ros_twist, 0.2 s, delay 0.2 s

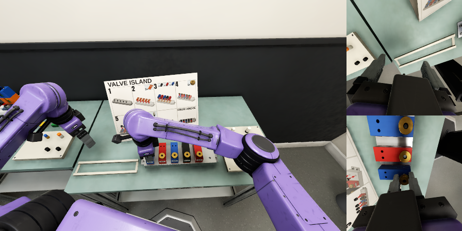R 330 173 90, -1 0 -100, -88 -48 1, 24. L 311 437 148, 0 0 -100, -32 -95 0, 92. Base. Head 14 49. Camera 126 19 600, 64 16 -75, 25 -97 0

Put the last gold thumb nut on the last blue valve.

right_twist: {linear: {x: -0.003, y: 0.002, z: -0.013}, angular: {x: 0.00, y: 0.00, z: 0.00}}
right_gripper: {position: 0.014}
left_twist: {linear: {x: 0.000, y: 0.000, z: 0.000}, angular: {x: 0.00, y: 0.00, z: 0.00}}
left_gripper: {position: 0.092}
cmd_vel: {linear: {x: 0.000, y: 0.000}, angular: {z: 0.00}}
head: {pan: 0.00, tilt: 0.00}
